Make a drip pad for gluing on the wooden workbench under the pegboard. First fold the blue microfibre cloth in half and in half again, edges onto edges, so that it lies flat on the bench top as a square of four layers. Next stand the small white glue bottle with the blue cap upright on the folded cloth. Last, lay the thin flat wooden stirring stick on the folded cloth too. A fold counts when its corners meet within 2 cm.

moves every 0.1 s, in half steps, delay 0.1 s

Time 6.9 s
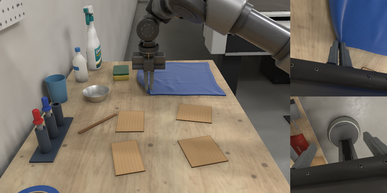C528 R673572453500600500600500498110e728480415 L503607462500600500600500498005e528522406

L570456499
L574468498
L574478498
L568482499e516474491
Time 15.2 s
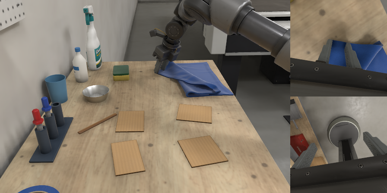C528 R674572453500600500600500498110e729480415 L513612514472591530573500569024e540530434

L506506508498500500490
L506508508500500500490
L506508506500500500494
L506508506500500498494
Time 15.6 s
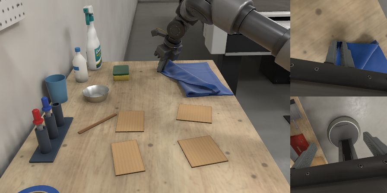C528 R674572453500600500600500498110e729480415 L515613515472591530573500569006e542530436

hold
hold
hold
L510488506498506500500
L521468511498510500490
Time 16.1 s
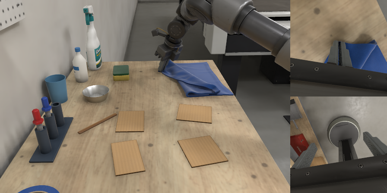C528 R674572453500600500600500498110e729480415 L515613515472591530572500569004e542530436

L535446516498516498500
L543436516498518498500
L551432520498522498500
L555440521498524500500
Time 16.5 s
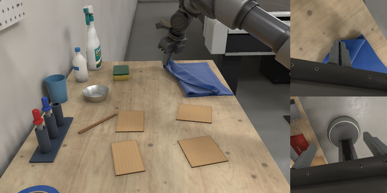C528 R674572453500600500600500498110e729480415 L521604518476592531578500562003e545525436

L559452525498526500500
L559464525498528500500
L553472522498524498500
L543478518500520498500
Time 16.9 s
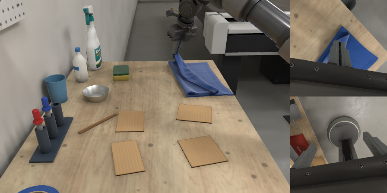C528 R674572453500600500600500498110e729480415 L532595523481592534588501548003e550520437

L524488509500512498500
L510496504
L502500500500502500500
hold
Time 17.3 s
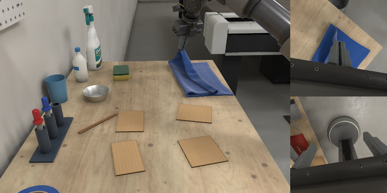C528 R674572453500600500600500498110e729480415 L538592525485592535592500540003e552518438

L500500500
hold
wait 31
L504502502500502500500
L522512509500510500500
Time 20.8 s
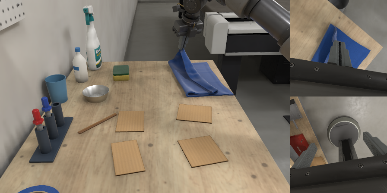C528 R674572453500600500600500498110e729480415 L538592525485592535592500540003e552518438

L545524518500520500500
L561536525502528500500
L565542527502530500500
L561548525502528500500
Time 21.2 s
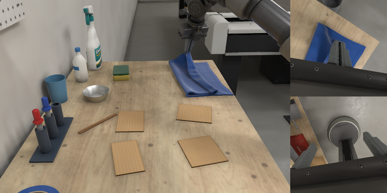C528 R674572453500600500600500498110e729480415 L546597529490592537596500527003e553520440

L555548523502526500500
L545542518502520500500
L535536514502516500500
L527528511502512500500
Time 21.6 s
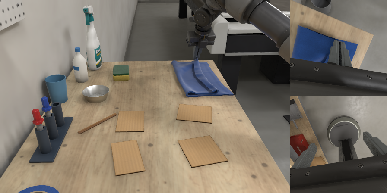C528 R674572453500600500600500498110e729480415 L556606533495592539599500512003e555524444

L522524507502510500533
L514514505
hold
hold
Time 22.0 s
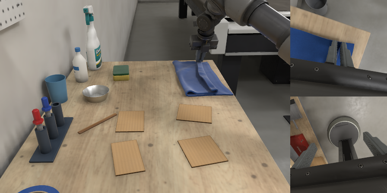C528 R674572453500600500600500498110e729480415 L560610534497591540600500506017e556526446

hold
hold
L502500500
L518498501
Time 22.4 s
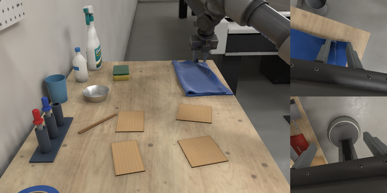C528 R674572453500600500600500498110e729480415 L560610534497591540600500506036e556526446

L536496502
L548492502
L548486502
L544474502
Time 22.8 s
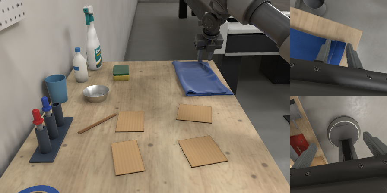C528 R674572453500600500600500498110e729480415 L566609535497591540600500506036e558525447

L538462502e514488501
L524448501e506488496
L508442502e502486492
L498458500
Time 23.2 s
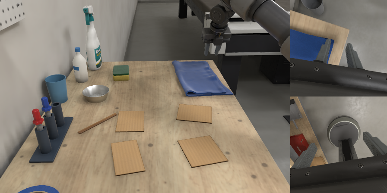C528 R674572453500600500600500498110e729480415 L573601535497591541600500506036e561523447

L498482500
L500498500
hold
hold
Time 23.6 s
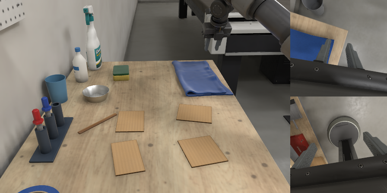C528 R674572453500600500600500498110e729480415 L572597535497591540600500506036e561521447

L496496464494500500500
L493494428488500501500
L489492396484500501500
L486494381482500501503
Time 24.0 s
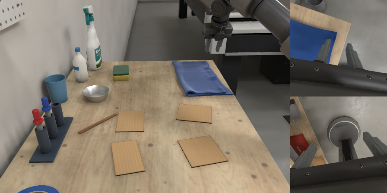C528 R674572453500600500600500498110e729480415 L572597527497593536600501506036e558519444

L486498375480500499500
L486504375478500499504
L486510373478500499500
L488512370478500501500
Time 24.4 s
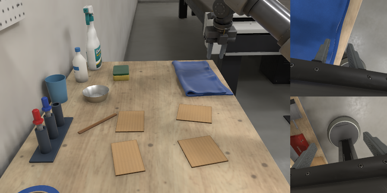C528 R674572453500600500600500498110e729480415 L569597503497597524600501506040e549515432

L488514370478500501500
L488518372478500501500
L486524377478500499500e458516450
L488526382478500499503e464512454
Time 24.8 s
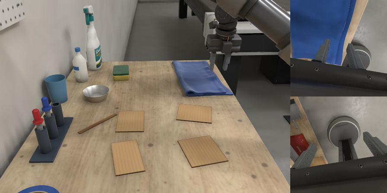C528 R674572453500600500600500498110e729480415 L567600479496599511600503505040e541514420

L489524400482500501500e474508461
L493518426486500501500e489496471
L496510458
hold
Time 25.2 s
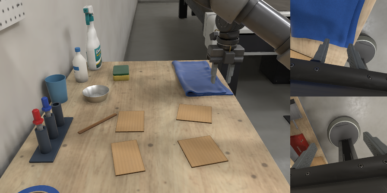C528 R674572453500600500600500498110e729481415 L564604461496600501600504505043e535516412

hold
L500502500
hold
hold
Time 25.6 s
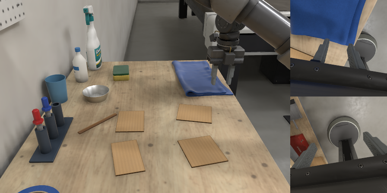C528 R674572453500600500600500498110e729481415 L564604460497600500600503505043e535515411

hold
L502514500
L504530502
L502536502
L500530502
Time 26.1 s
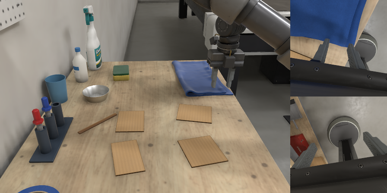C528 R674572453500600500600500498110e729481415 L565608460497600500600503505043e534516412

L502526500
L502520500
L502512500
hold
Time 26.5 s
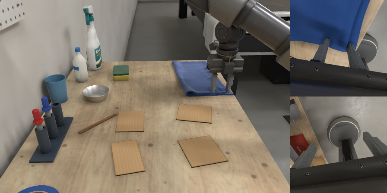C528 R674572453500600500600500498110e729481415 L565613461496600500600504505043e534519415

L500502500
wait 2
L496502500500500500490
L492502500500500500490
L488502501500500502490
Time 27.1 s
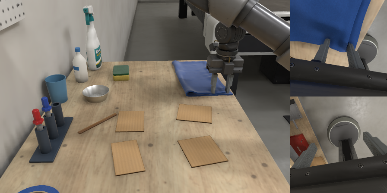C528 R674572453500600500600500498110e729481415 L564613461496600500600504505035e534519415

L488502499498500504490
L488502499498500504490
L488502499500500504490
L488502499500500502490
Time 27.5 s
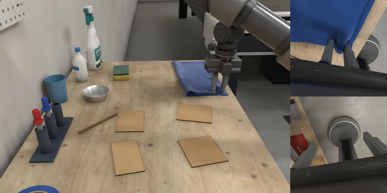C528 R674572453500600500600500498110e729481415 L562613461494600499600506505023e534519415

L486502499500500502490
L490502498500500500493
L492502500500500500494
L496502500500500500495
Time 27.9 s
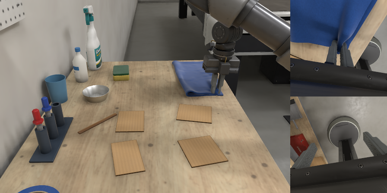C528 R674572453500600500600500498110e729481415 L561613460493600500600507505009e534519414

L498502500500500500495
hold
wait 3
L504504500498500500510
L510504500498500500518
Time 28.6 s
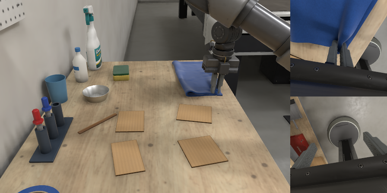C528 R674572453500600500600500498110e729481415 L560613461493600500600507505008e533519414

L514504499500500498500
L514504501500500496524
L512502501500500496500
L512502499500500496510
